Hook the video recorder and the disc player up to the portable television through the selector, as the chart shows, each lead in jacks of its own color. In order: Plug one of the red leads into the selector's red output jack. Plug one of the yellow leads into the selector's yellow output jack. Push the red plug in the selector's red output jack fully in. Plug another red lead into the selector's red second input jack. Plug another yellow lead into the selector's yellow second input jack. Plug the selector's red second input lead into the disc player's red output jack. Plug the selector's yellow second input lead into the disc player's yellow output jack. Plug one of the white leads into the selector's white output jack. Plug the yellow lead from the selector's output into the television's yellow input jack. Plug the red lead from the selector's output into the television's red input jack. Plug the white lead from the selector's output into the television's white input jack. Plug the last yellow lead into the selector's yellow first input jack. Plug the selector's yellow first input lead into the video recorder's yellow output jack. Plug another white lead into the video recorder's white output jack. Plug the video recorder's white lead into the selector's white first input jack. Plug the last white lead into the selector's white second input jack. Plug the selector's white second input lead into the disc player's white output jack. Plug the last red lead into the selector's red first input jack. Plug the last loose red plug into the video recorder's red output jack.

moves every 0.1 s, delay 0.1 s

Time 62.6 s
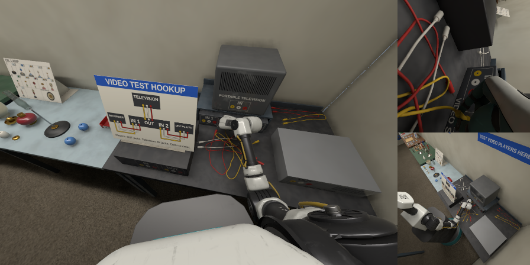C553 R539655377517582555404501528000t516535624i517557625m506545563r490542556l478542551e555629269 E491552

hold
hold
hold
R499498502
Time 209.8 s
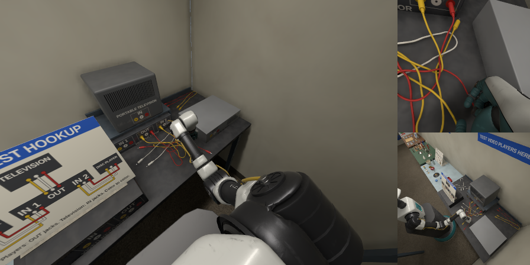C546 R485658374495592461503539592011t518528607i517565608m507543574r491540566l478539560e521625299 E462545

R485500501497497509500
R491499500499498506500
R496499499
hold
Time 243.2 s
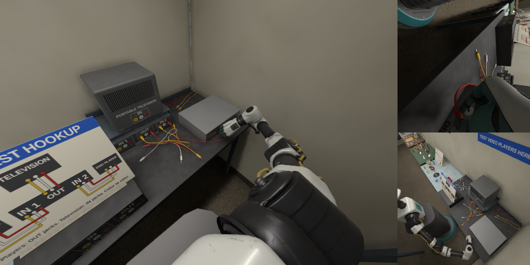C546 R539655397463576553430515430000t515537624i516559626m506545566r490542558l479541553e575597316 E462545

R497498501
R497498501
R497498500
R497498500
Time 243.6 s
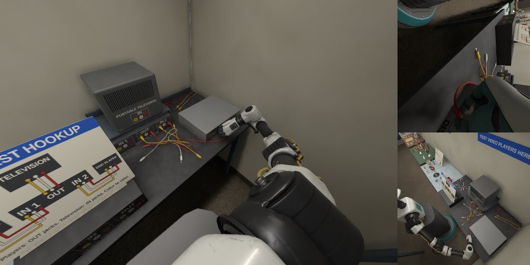C546 R538655397462576553430515430000t515537624i516559625m506545566r490542558l479541553e573597317 E462545

R498498501
R498498502
Rt499506498
R497498500t499507498i501492498m500500499
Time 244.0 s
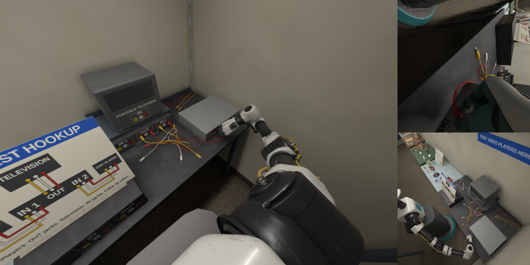C546 R538655398462576553431515430000t515537624i516559625m506545566r490542558l479541553e572597318 E462545

R499498498t500509497i502490497m500500498r500500499l500501499
hold
Rm500500498r499501498l500501498
hold
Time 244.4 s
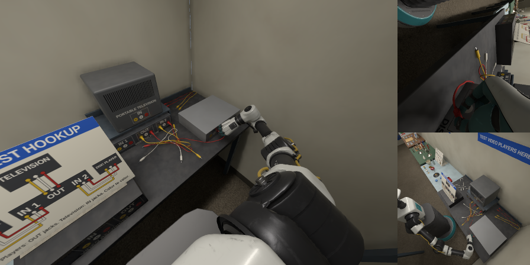C546 R538655398462576553430515430000t515537624i516558626m507545564r490542557l478541552e572597317 E462545

hold
hold
Rt499505498i500494498
R499498499m500500501r500500501l501499501
R499498500t500505498m500500502r500499502l501499502
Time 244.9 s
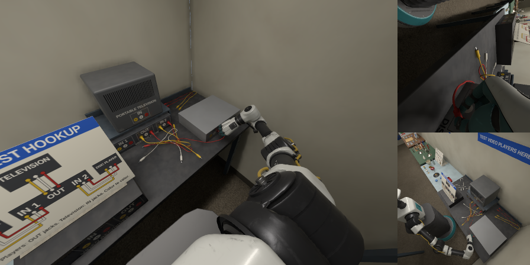C546 R538655398462576553430515430000t515537624i516558626m507545563r489543556l478542551e572598317 E462545

R498498501
R498498502t500506498
Rt500507498i501492497
Rt500508498i501491497m500500499r500501499l500500499
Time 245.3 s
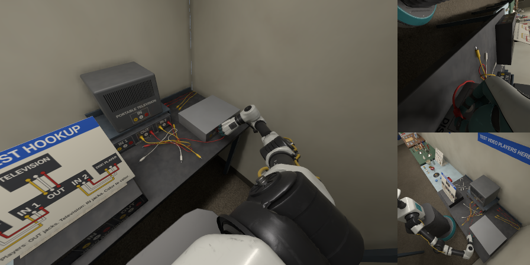C546 R538655399463576553430515430000t515537624i516558625m507545565r490542558l479541553e571597318 E462545

Rt501510497i502490497r500501498l500501499
Rt501511496i502489496m500500498l500501499
Rt501512496i502488496
Rt500509497i501490497
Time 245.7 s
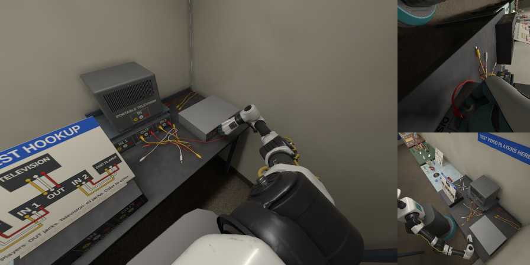C546 R537655399462576553430515430000t515538624i516558625m507545564r490543557l478542552e571597318 E462545

Rt500503499i500496499m500500501
Rt500499500i500501500
Rt500497500i500503500
Rt500495500i500505500
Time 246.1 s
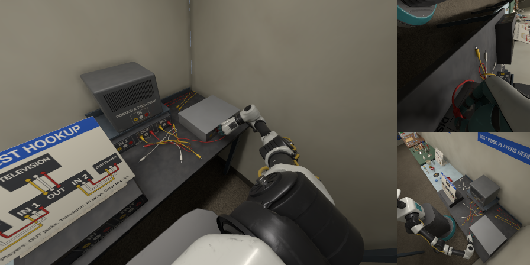C546 R537655399462576553430515430000t515537624i516559626m507545564r490543556l478542552e571597318 E462545

Rt500494500i500505499m500498503r500500503l500500502
Ri499503500m500498504r500500504l501498505
Rm500500503r500499503l500499503
Rm499501507r500497504l501498504
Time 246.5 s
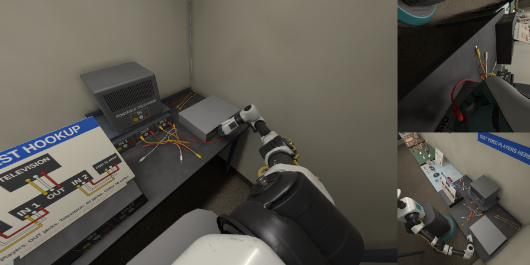C546 R537655399462576553430515430008t515531624i516564625m507543567r490543559l478541554e571597318 E462545

R499499498502501500500t500499501i500499500r500498504
R500500497504502500500r500499505l501499503
R500501497505502500500m500500502r500500502l500500502
R500500497505502500500r500500502
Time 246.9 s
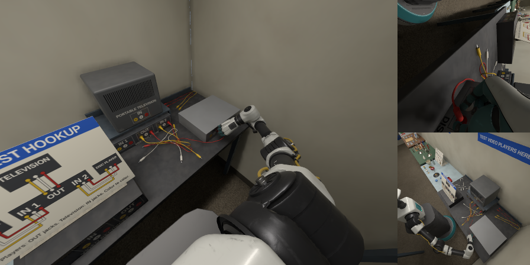C546 R537656399463575555430516431010t515530625i515565626m506544573r490540564l479539558e573598317 E462545

hold
hold
hold
hold
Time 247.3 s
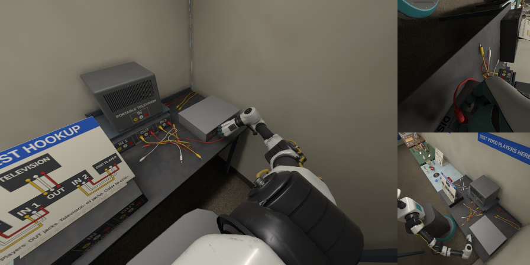C546 R537656399464572559428519433010t515530625i515564626m506543574r490540566l479539559e575598314 E462545

hold
hold
R500498497
hold
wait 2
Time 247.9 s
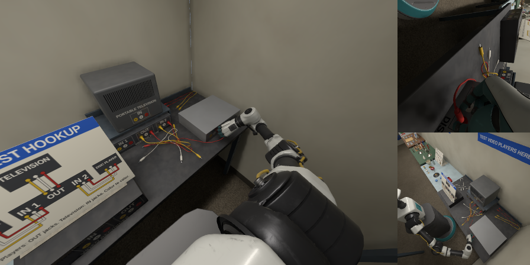C546 R537656399464572559428519433010t515530625i515564626m506543574r490540566l479539559e576598314 E462545

R500499498
R500500497
hold
R500499498
hold
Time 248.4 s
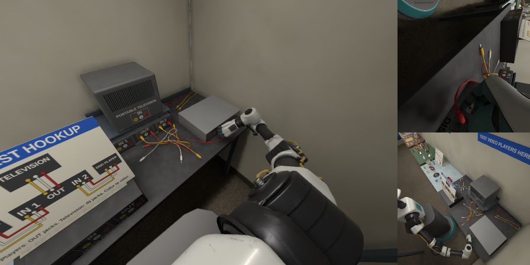C546 R538657398464572559428519433010t515530625i515564626m506543574r490540566l479539559e576598314 E462545

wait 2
Rt500506500i500494500
hold
Rt500506500i501494500
Rt500506500i501494500
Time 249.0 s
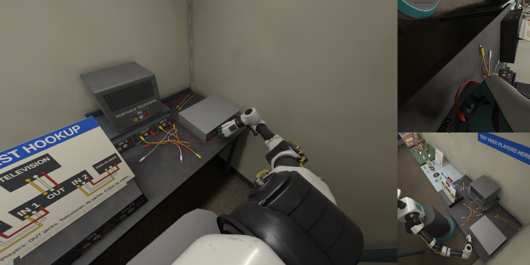C546 R538657398464572559428519433003t515534625i515560626m506543574r490540566l479539559e576598314 E462545

Rt501504499i501496499
Rt501508497i501491497m500500498r500500498l500500499
Rt501513495i502487495m500500497r500500497l501500497
Ri502486495m500500497r500500497
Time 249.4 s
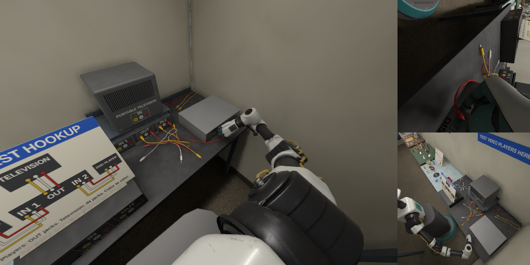C546 R538657398464572559428519433000t515536625i516558626m506544573r490540565l479539559e576598314 E462545

Rm500500497r500500497l501501497
Rm500500497r500500497
Rm500500497r500500497l500500498
Rm500500497r500500497l500500498
hold
Rm500500497r500501497l500501498
hold
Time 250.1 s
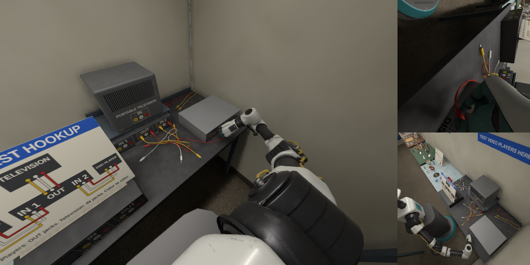C546 R538657398464572559428519433000t515536624i516558626m506544567r490540558l479540553e576598314 E462545

Rt502515495i503485494m500500497l500501498
R499498500t502517494i503483493r500501499
R498497501m500501498l500501499
R497497501t502518493i503483493r500501499
R497497502r500501499
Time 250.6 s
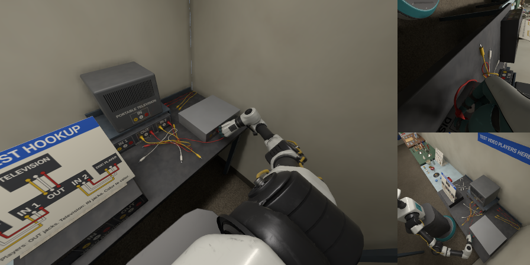C546 R538657399464572559428519433000t515536624i516558626m506544564r490541557l478541551e575599314 E462545

R496497502
R495497502
R495498503
R495498503
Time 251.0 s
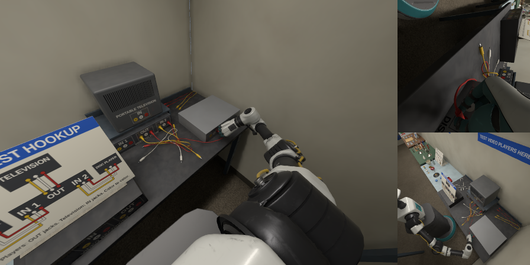C546 R537656399464573559428519433000t516537624i517558626m506545563r490542556l478542551e574599315 E462545

R495498503
hold
hold
R495498503
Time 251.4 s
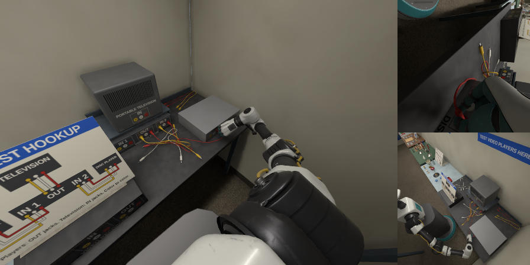C546 R537656400464573559428519433000t516537624i518558626m506545563r490542556l478542551e573599316 E462545

hold
R494498504
hold
hold
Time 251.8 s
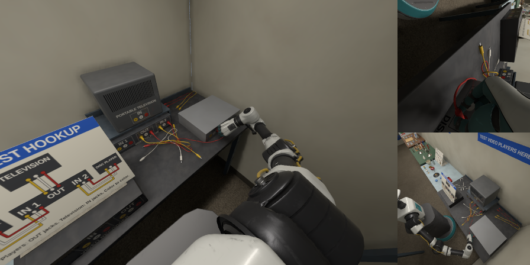C546 R536656400464573559428519433000t517537624i518558626m506545563r490542556l478542551e573599316 E462545

hold
Rt501516494r499501500
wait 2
R497499501
R498499500
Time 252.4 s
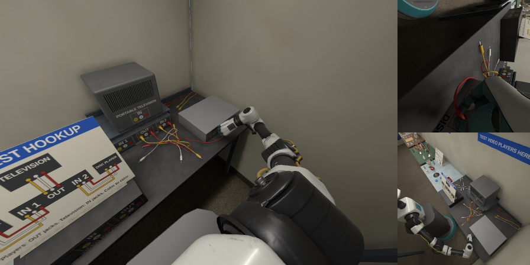C546 R536656400464573559428519433000t517537624i518558626m506545563r489543556l478542551e573599316 E462545

R499499499
R500499498
R501499497
R501499497
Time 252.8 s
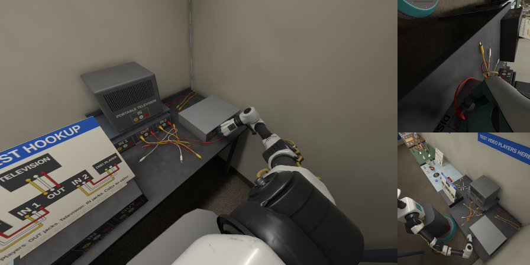C546 R537657400464572559428519433000t516537624i517558626m506545563r489543556l478542551e574599315 E462545

R501499497
hold
hold
Rt502508498i501491497
Rt501500500i500499500
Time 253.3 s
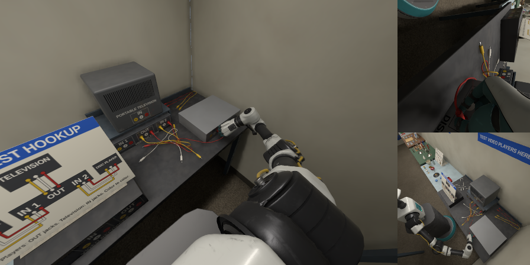C546 R537657399464572559428519433000t515537624i517558626m506545563r489543556l478542551e574599315 E462545

Rt500498500i500502500
Rt500496500i500504500
Rt500495500i499506500m500500502r500499502l500499501
Rt500495500m500501504r500500504l501497503
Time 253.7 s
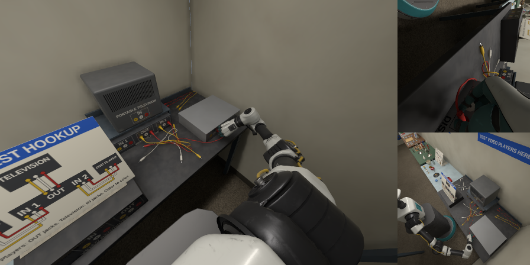C546 R537657399464572559428519433006t515533624i517561626m506545563r489543556l478542551e574599315 E462545

Rm500499507r500499504l500499504
Ri499500499m500499504r501497504l500499503
Rm500500503r501498504l500501504
Rm500500502r500498503l501499504
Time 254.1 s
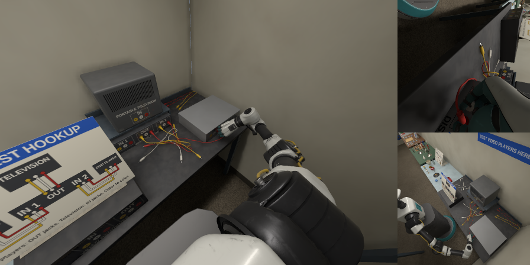C546 R537657399464572559428519433011t515529624i516565625m506544569r490540562l478540555e574599315 E462545

Rm500500502r500500502l501499504
Rm500500502r500500502
Rm500500502
R500497498m500500502r500500502
R505492496501503499500
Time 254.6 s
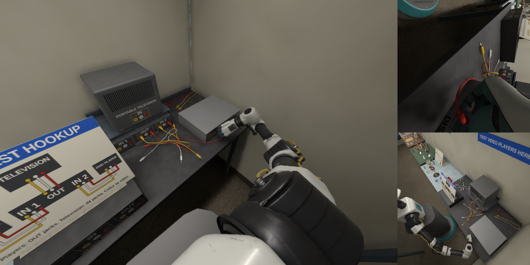C546 R537657399464572559428519433011t515529624i516565625m506544572r490540565l479539560e574599315 E462545

R510485494501507499500m500500502
R510480493502510499500
R506481492502512500500
R502487496505515500500
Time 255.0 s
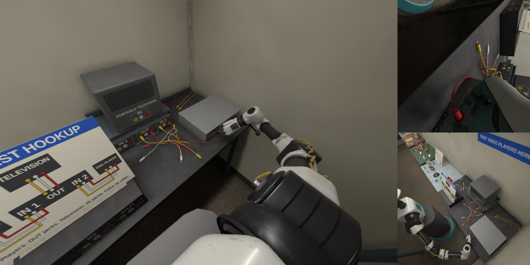C546 R541652398471572563422521441011t515529624i515565625m507544574r490540566l479539560e583595311 E462545

R499494500507517500500
R498498502508517499500
R499500501508517499500
R500501499508518500500
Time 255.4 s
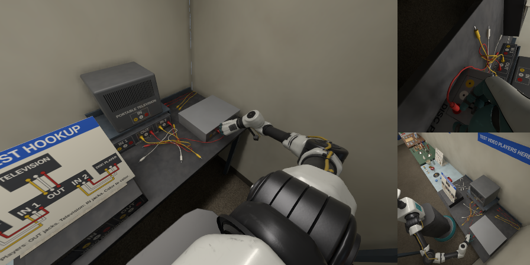C546 R541650399490565575410527465011t515529624i515565625m507544574r490540566l479539560e594584305 E462545

R500502495508519501500
R498501494508518502500
R497500495508518504500
R497498497509518506500
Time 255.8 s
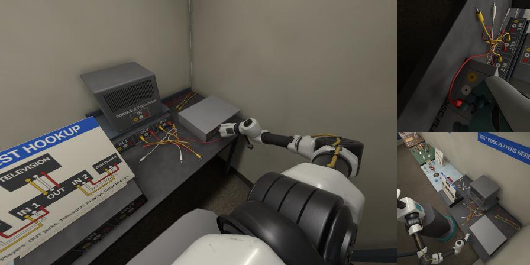C546 R542650397506558581404527488011t515529624i515565625m507544574r490540566l479539560e598579303 E462545

R498497498509517506500
R499496499507514504500e499515489
R499496499505510504500e499508496
R499496499504508503500
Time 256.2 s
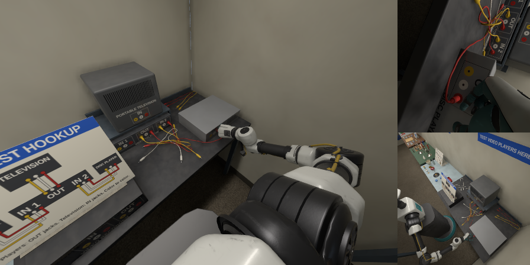C546 R542649397521550584403519513011t515529624i515565625m507544574r490540566l479539560e599584298 E462545

R499496500504507503500
R498496500505510504500
R497495500506514506500
R497494498507517507500
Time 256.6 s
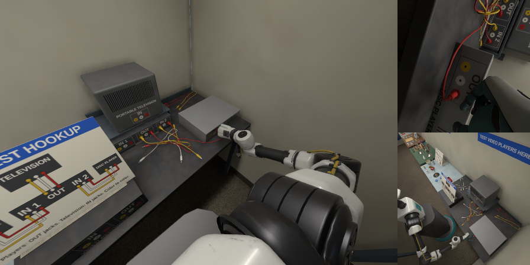C546 R542649397528547584404513525011t515529624i515565625m507544574r490540566l479539560e598588295 E462545

R496494498507518507500
R495494497506518507500
R495495495505518507500
R494496493504518508500
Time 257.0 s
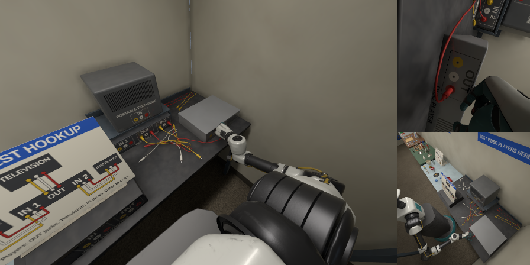C546 R542647396543543579412500548011t515529624i515565625m507544574r490540566l479539560e592603288 E462545

R492497490502519508500
R489498488500519508500
R487499486499519508500
R486501484497518508500
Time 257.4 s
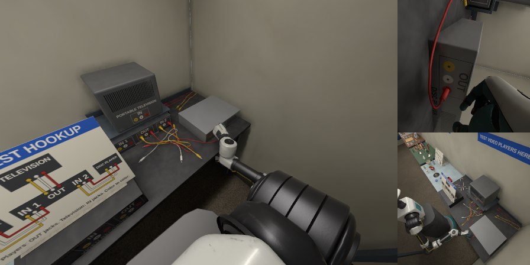C546 R540646392557548567428490569011t515529624i515565625m507544574r490540566l479539560e581616282 E462545

R484502482495518509500
R482502480494517509500
R479502479493517509500
R477502478492516509500
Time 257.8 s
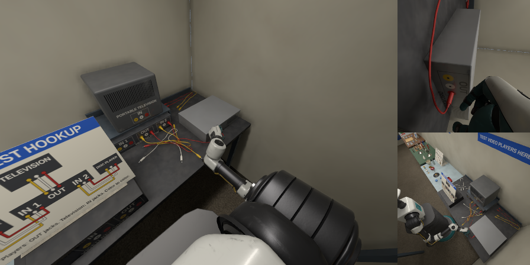C546 R533648383565561545451488586011t515529624i515565625m507544574r490540566l479539560e560630276 E462545

R476503478491516509500
R475503478490515509500
R474503479490515509500
R474503481491516509500
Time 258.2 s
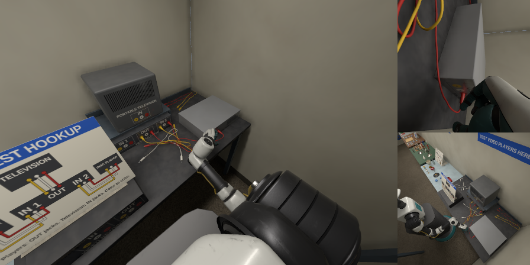C546 R525650374564572526469494595011t515529624i515565625m507544574r490540566l479539560e547634275 E462545

R475504484491518508500
R478504488493518506500
R481505492496519504500
R484505495498520502500
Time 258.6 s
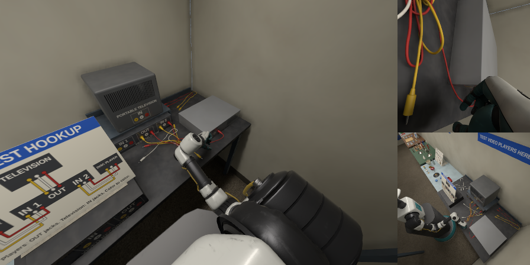C546 R516653368559580503493502600011t515529624i515565625m507544574r490540566l479539560e530635276 E462545

R485503496499521501500
R484500496500521500500
R482499495501521499500
R481499494502520499500
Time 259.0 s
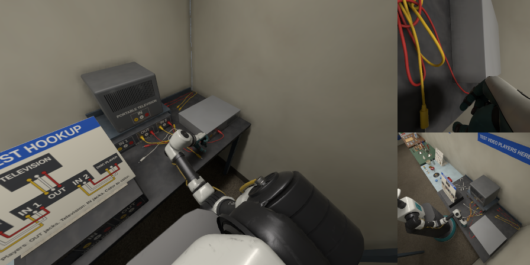C546 R509654366557581485521503598011t515529624i515565625m507544574r490540566l479539560e517632281 E462545

R481501494502520499500
R483504494501519499500
R487508494500517500500
R491509494500514500500
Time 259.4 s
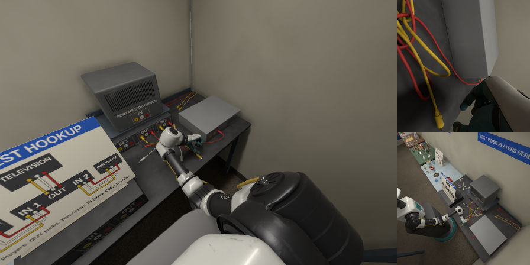C546 R502656363552581472547501588011t515529624i515565625m507544574r490540566l479539560e507628286 E462545

R495506496500510500500
R497503497500506500500
R499500498501503500500
hold
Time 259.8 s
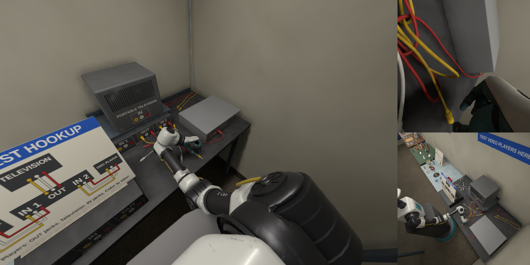C546 R500659362548581466558501582011t515529624i515565625m507544574r490540566l479539560e504625290 E462545

hold
hold
R501505497498502498500
R502512495497503497500
R502516495498503498500
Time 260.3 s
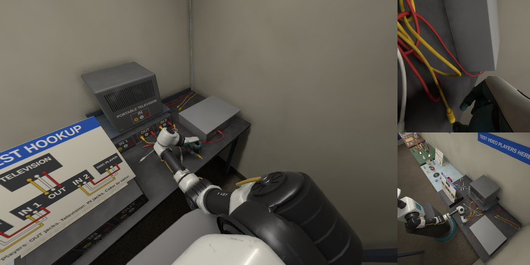C546 R501660361549579464559500580011t515529624i515565625m507544574r490540566l479539560e504625290 E462545

R501514497499502499500
R501509498
hold
hold
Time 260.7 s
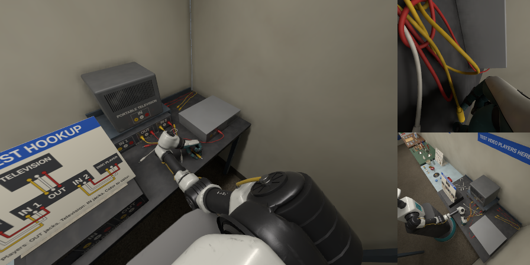C546 R501665360549578461561500579011t514529624i515565625m507544574r490540566l479539560e503625291 E462545

R500499499t501504499i500498500r500501499
Rt502511497i502491498m500499497r500501498l500501498
Rt502517495i502485495r500500497l501500497
Rt502517495i503483494m500500497r500500497l501500497
Rm500500497r500500497l501500497
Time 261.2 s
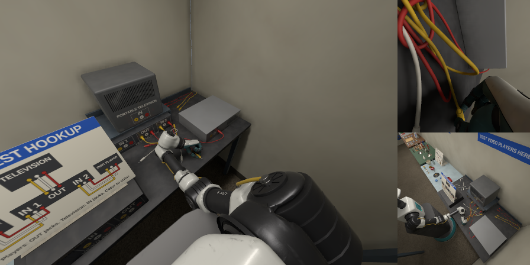C546 R501665360549578461561501579000t515537622i516559624m507543572r490540564l479539557e503625291 E462545

Rt501511496i502489496m500500497r500500497
Rt501512495i502486495m500500497r500500497l500500498
Rm500500497r500500497l500500498
Rt501510497i502488496m500500497l500500498
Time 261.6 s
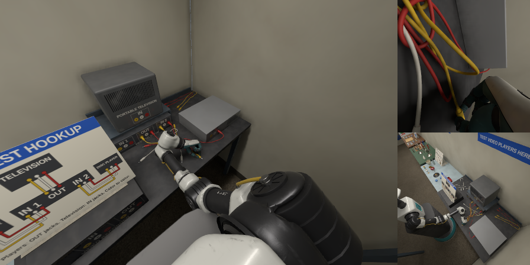C546 R501665360549578461561501579000t515538622i516559624m507544568r491540560l479539554e503625291 E462545

Rt501512496i502486495m500500497r499501497l500501498
Rt502514495m500500497
Rt502515495i503485495l500501499
Rm500501498r500501499l500501499
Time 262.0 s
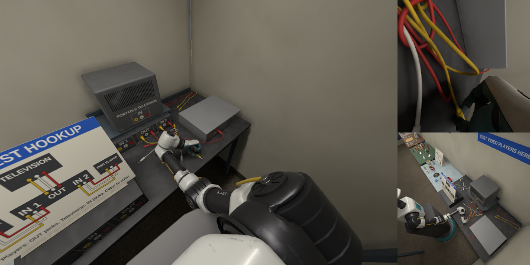C546 R501665360549578461561501579000t515537623i516559624m507544564r490541557l479540552e503625291 E462545

R502498499500499500500
R505499499500497500500
R510499500500496500500r500502499
R513499501500495500500
